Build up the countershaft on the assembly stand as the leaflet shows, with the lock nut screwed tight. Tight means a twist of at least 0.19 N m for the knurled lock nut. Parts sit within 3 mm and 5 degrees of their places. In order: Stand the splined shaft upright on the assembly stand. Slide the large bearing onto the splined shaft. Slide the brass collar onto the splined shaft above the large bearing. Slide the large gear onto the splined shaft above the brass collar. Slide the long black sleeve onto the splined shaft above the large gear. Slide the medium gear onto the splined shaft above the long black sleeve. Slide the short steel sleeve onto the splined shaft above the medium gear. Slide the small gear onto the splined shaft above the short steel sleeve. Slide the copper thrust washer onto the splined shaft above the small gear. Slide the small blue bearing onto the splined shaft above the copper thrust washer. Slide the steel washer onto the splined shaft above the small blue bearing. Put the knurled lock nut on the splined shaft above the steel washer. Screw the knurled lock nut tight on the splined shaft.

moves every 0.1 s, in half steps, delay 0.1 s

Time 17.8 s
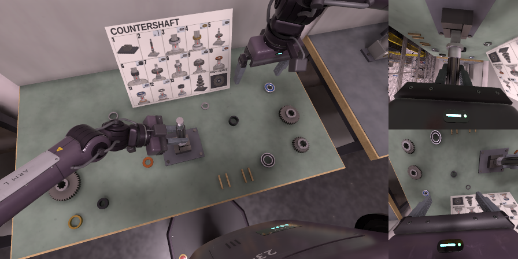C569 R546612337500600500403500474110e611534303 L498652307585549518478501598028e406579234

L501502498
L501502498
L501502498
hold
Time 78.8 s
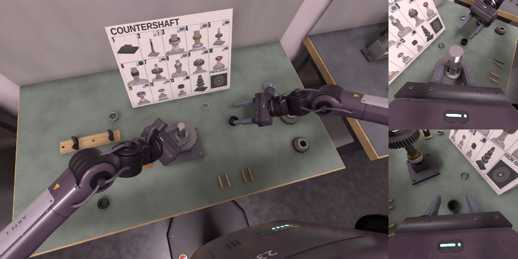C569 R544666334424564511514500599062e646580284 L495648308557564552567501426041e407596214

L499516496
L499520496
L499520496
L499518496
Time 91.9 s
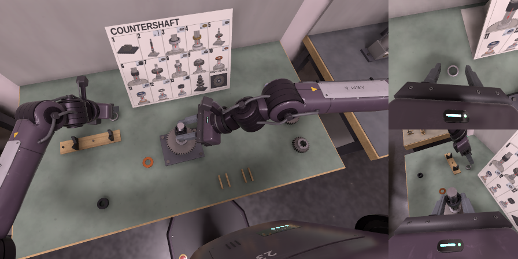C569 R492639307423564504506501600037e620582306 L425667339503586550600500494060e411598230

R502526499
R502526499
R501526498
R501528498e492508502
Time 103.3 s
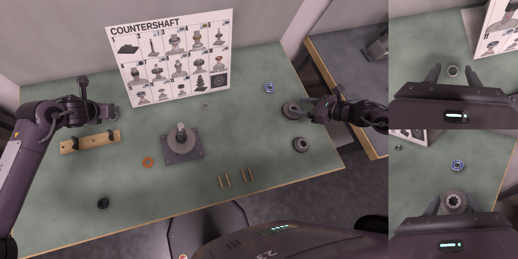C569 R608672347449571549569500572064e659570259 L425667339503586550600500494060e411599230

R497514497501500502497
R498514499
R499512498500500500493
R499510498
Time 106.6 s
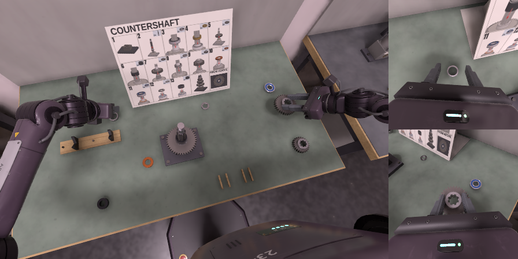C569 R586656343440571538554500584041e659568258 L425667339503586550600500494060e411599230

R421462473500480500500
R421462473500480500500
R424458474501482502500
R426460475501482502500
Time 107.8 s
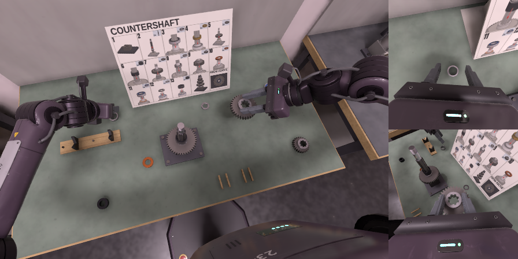C569 R537630326431571514520500598041e650573280 L425667339503586550600500494060e411598230

R437454468501490502500e464494554
R437458468501492502500
R435462471501492502500
R435468471501492502500
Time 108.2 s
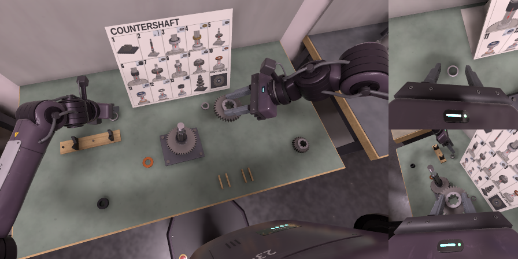C569 R523621319430571509513500599041e642572292 L425667339503586550600500494060e411598230

R438474472500494500500
R440482472
R440488472501498502500e442494546
R440494472
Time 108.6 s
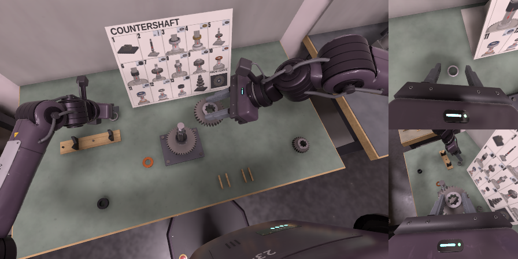C569 R508616313430571506509500600041e630572302 L425667339503586550600500494060e410599230

R442498473
R449504475
R459508481
R478510490
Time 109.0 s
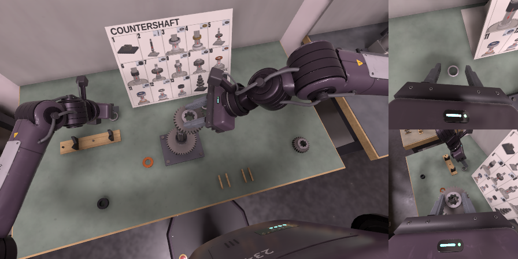C569 R495618308429571506509500600041e618573309 L424667339503586550600500494060e410599230

R496510495
R505506496
hold
hold
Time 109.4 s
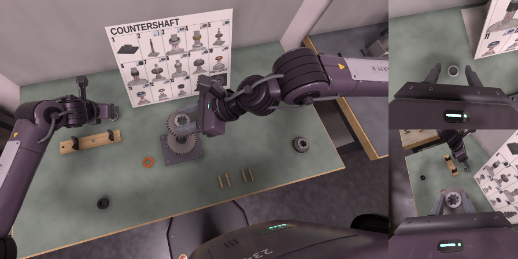C569 R493620307429570506509500600041e617574309 L425667339503586550600500494060e410599230

hold
hold
hold
R506494498
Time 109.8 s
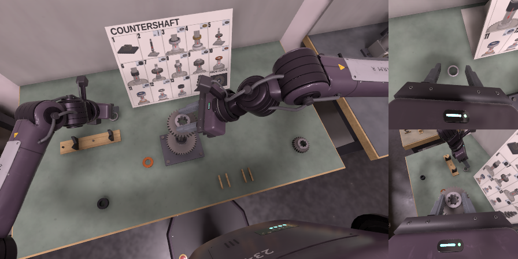C569 R493620307429571506509500600041e617574309 L424667339503586550600500494060e410599230

hold
hold
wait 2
R501498498
R499500496500498500500
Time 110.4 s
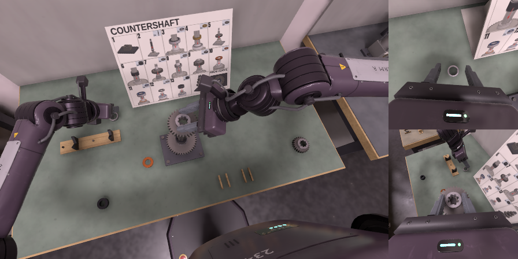C569 R493620307429570506509500600041e617574309 L424667339503586550600500494060e410599230

R496500495
R497498497
R499498498
R501496498
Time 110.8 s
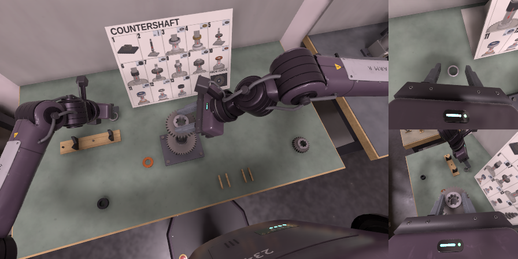C569 R492621307430571505508500600041e616574310 L424667339503586550600500494060e410599230

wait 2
R503496497
R505498496
R505500496
R506500498
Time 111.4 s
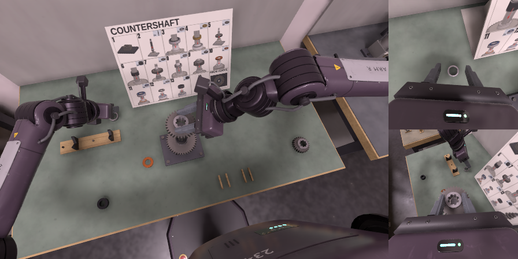C569 R492621307430571505508500600041e616574310 L424667339503586550600500494060e410599230

R506502498
R503504497
R503504497
R504504499
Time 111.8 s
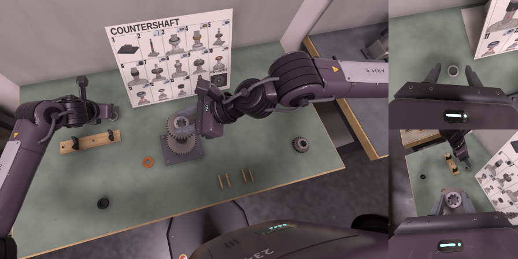C569 R492623307429571505508500600041e616575310 L424667339503586550600500494060e410599230

R504502501
hold
R504498499
hold
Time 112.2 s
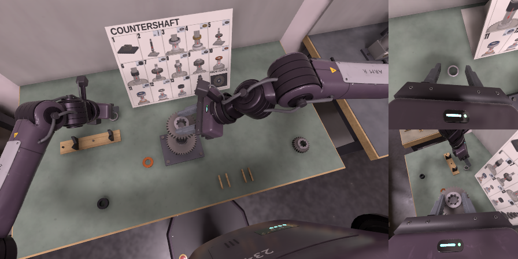C569 R492624307430571505508500600041e616576310 L424667339503586550600500494060e410599230

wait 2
R501498498
R499502498
R499510496
R501516496
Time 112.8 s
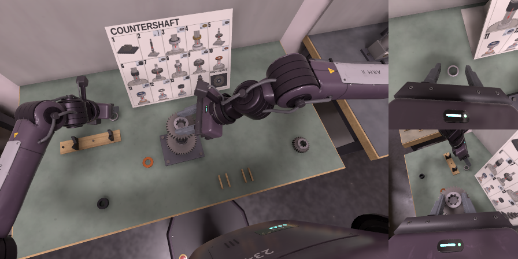C569 R492625307430571505508500600041e615577310 L424667339503586550600500494060e410599230

R501518498
R504516499
R503512497
R503508497
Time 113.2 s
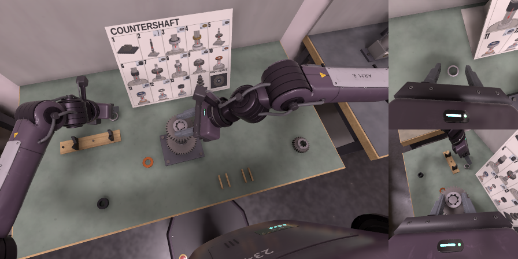C569 R492630307430571505508500600041e615579309 L424667339503586550600500494060e410599230

hold
R504496499500498500500
hold
hold
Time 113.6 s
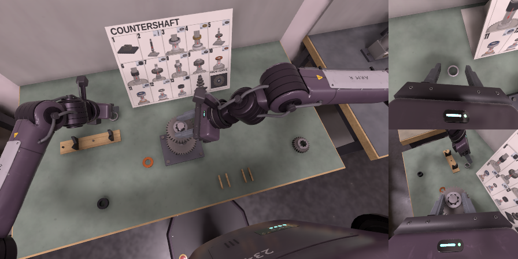C569 R492631307430571505507500600041e615579309 L424667339503586550600500494060e410599230

R503498497501500502500
R506498498
R506500498
R505502496
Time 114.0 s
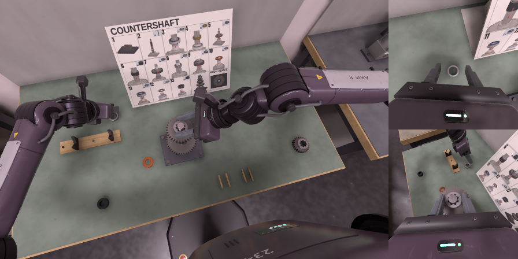C569 R492631307429571505507500600041e616580309 L424667339503586550600500494060e410599230

R503506497
R503504497
R503504497
R503504497
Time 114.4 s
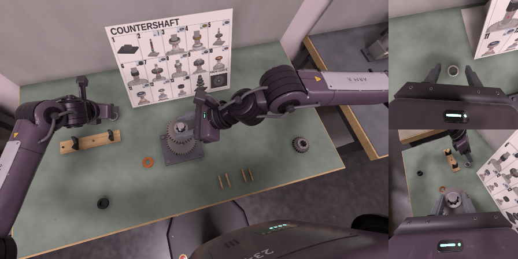C569 R492633307429571505507500600041e616581309 L424667339503586550600500494060e410599230

hold
R503498497
hold
hold
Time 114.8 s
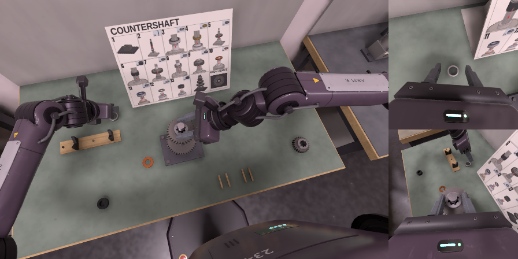C569 R492634307429571505507500600041e616581309 L424667339503586550600500494060e410599230

hold
R504502499
R504508499
R504516501
R504520501
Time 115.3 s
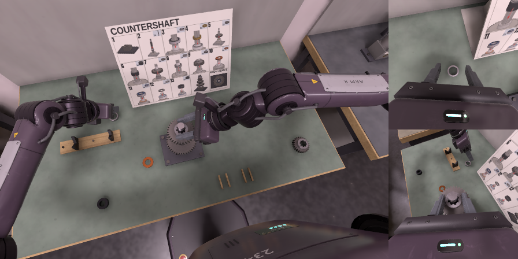C569 R492636307429571505507500600041e616583309 L424667339503586550600500494060e410599230

R504522499
R506520498
R504520499e499504498
R504518499
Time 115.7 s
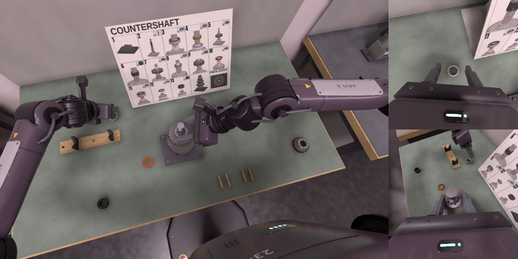C569 R492641307429570505507500600041e616585308 L424667339503586550600500494060e410599230

R506514498
R506512498
R506510498
R504506499
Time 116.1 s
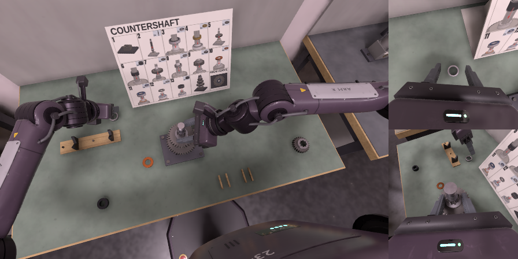C569 R492645307429570505507500600041e616586308 L424667339503586550600500494060e410598230

R504504499
R504502499
hold
hold
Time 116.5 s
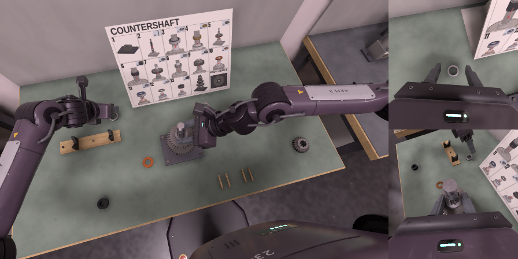C569 R492647307429570505507500600041e616587307 L424667339503586550600500494060e410598230

R506500498
R506502498
R506504498
R506506498
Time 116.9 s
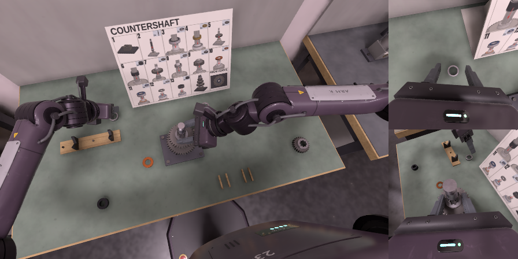C569 R492647307429570505507500600041e617587307 L424667339503586550600500494060e411598230

hold
R504508499
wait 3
R506502498
R506502498499500498519
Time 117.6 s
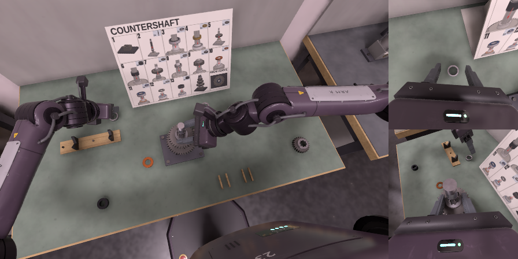C569 R492647307429570505507500600041e617587307 L424667339503586550600500494060e411599230

R504500499
hold
hold
hold
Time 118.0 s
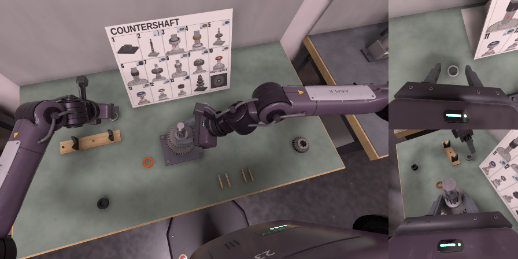C569 R492647307429570505507500600060e617587307 L425667339503586550600500494060e411598230

hold
hold
hold
R514496498 L504500499
R528494496 L504502499
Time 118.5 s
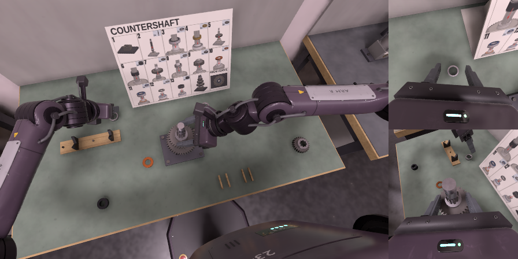C569 R493647307429571505507500600060e618587307 L424667339503586550600500494060e411599230

R542490494 L504504499
R552488491 L504504499500500500503
R561490495500502500500 L503506497
R568494499499502498500 L503508497
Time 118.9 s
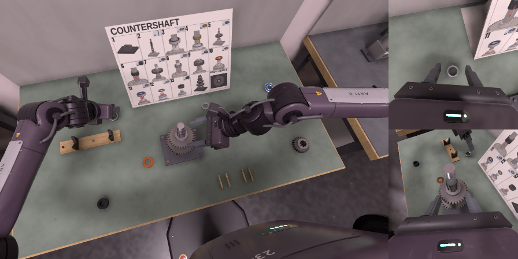C569 R504645306429570505508500600060e628584301 L425669339503586550600500494060e411599230

R576500505499504496500 L501508498
R580506510501506496500 L499508498500500500495
R583510514501506496500 L501508498
R584510516498506494500 L503508497
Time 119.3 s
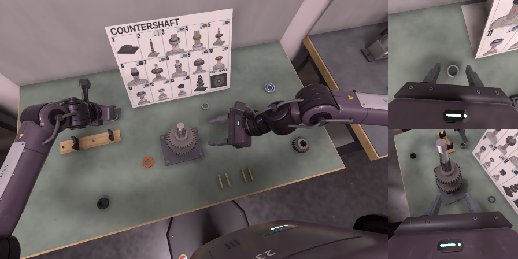C569 R521646309432573508511500599060e642580290 L425671339503587550600500494061e411600230

R585512515498508494500 L501508498
R585514515500508494500 L501508498
R585518513500508494500 L503508497
R582520512498508494500 L501508498
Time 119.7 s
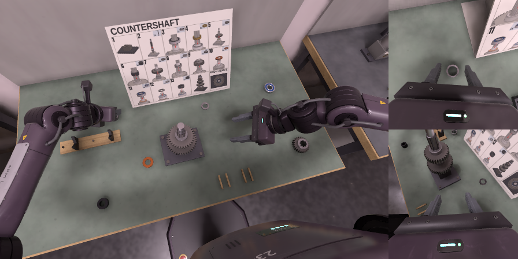C569 R540649312436576512518500598060e652576276 L425673339503586550600500494059e412601230

R584518509498508494500 L499508498
R586514509498508494500 L499508498500500500503
R585516505498508492500 L501508498
R585518500498510492504 L501510498
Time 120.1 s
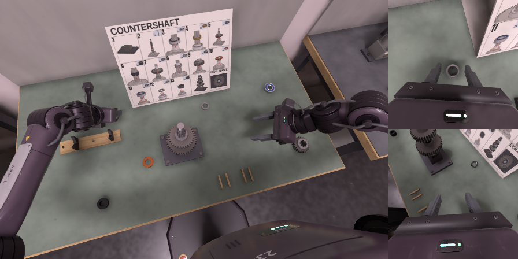C569 R559653315440579514524500597060e658571263 L425675339503587550600500494059e412601230

R587520498498512494500 L501510498
R586520494498512494500e512486447 L503508495500500500495
R587518492498510492500 L501508496
R588518489498512492505 L499508498
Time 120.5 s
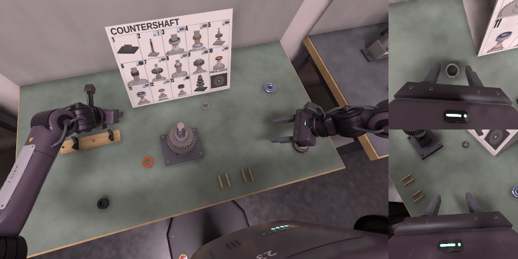C569 R578657314445582518532500595064e661566250 L425678338503587550600500494056e412602230

R585520486498512492500 L500508500
R585520484498512492500 L499508498
R587518483498512492500 L499508498
R585516484498512494500e497488461 L501508498
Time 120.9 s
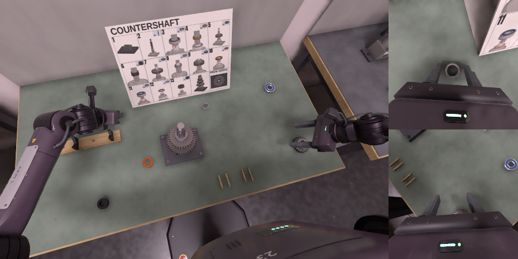C569 R598662311452585522541500591066e661561240 L425680338503587550600500494057e413603231

R570514490499510496500 L501506498
R548510494497508497503 L499504498
R524504495
hold
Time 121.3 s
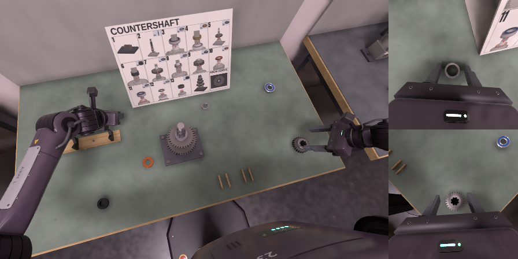C569 R609664310455586523546501589066e660560236 L426681338503587550600500494057e413604231

R499500498
R499500498501500498494
R499498498
R499498498500500500500
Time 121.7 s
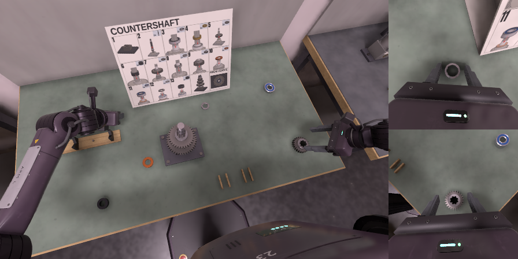C569 R609664310456587523546500589069e660559236 L426681339503587550600500494057e413604231

R499498498500500500504
hold
hold
hold
hold
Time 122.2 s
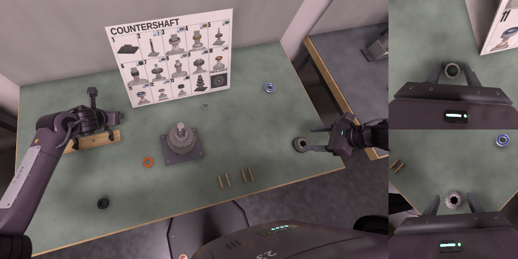C569 R609664310456587523546500589063e660559236 L426681338503587550600500494057e413604231

R499500498
R498500499 L499500496
hold
hold
L499498498
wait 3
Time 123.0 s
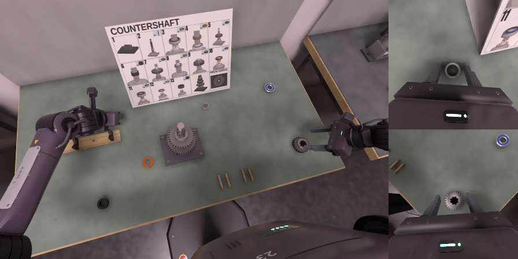C569 R609664310456587523546500589063e660560236 L425681338503587550600500494057e413604231

L498498499500500500460
L498498499500500500460
L499498498500500500460
hold
L501498498502500499460
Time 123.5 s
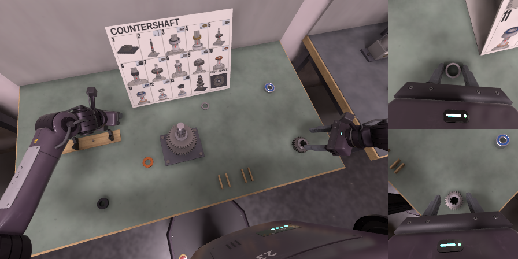C569 R609664310456587523546500589063e660560236 L425681338503587550600500494037e413603231

L499498498502500499490
L499498498500500500490
L499498498500500500490
hold
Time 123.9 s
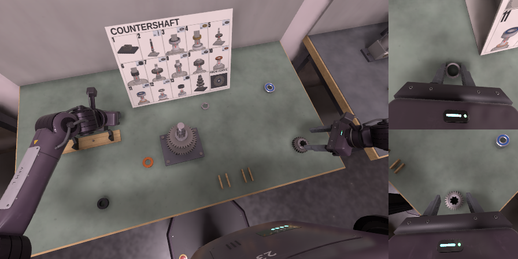C569 R609664310456587523546500589063e660560236 L425681338503586550600500494036e413603231

hold
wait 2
L499488498
L500474500
L501458502
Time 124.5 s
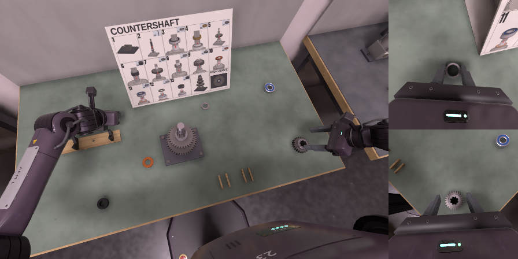C569 R609664310456587523546500589063e660560236 L425678339503586550600500494036e412603230

L502448499
L509442495500502500500
L519440493500506500500
L533436486500510500500
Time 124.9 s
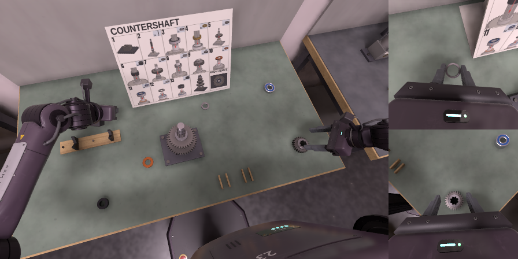C569 R609664310456587523546500589063e660560236 L427666338504586550600500492036e410599230

L548436480500514500500
L555436474500518500500
L560438470500520500500
L560438470500520500500
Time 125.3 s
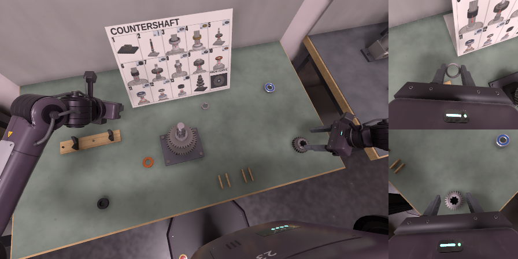C569 R609664310456587523546500589063e660560236 L439652333510586550598500480036e408595228

L560440470498518499500
L560444470498518499500
L560446470500520500500
L562448470500520500500e495472512
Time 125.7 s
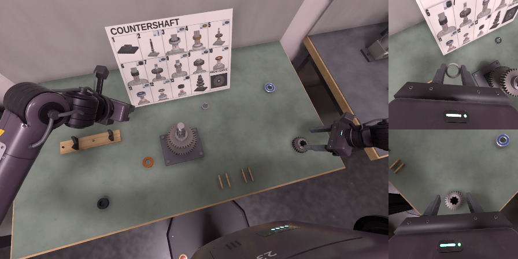C569 R609664310456587523546500589063e660560236 L453640327517586547594500466036e408592230

L563448467499518498500e492454515
L565444467499518498500e492448517
L567444464500518500500e495450520
L563452465500516500500e497454520
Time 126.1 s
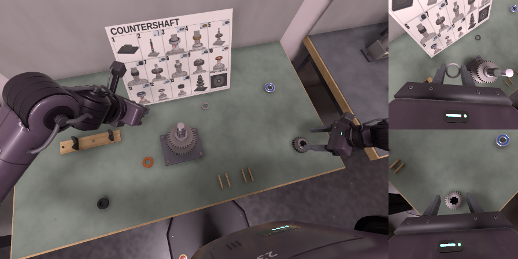C569 R609664310456587523546500589063e660559236 L467628320523586545588500453036e406581233

L562462463500514500500e502460522
L563470465499510498500e505464524
R499498498 L563480467499508498500e508466527
L564490469e512474534
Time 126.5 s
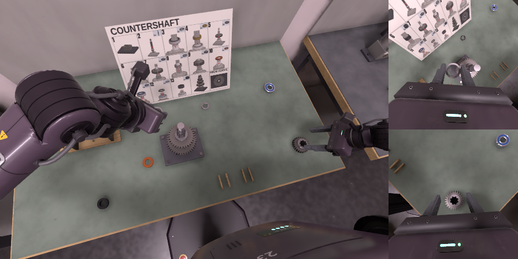C569 R609664310456587523546500589063e660559236 L482621313527586542584500446036e407573238

L561498472500502500500e515476537
L553504474
L543508477
L524516483
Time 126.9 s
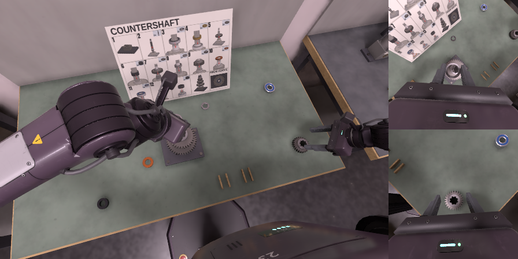C569 R609664310456587523546500589063e660559236 L494622308527586542584500445036e410570246

L506514492
L499508496
hold
hold
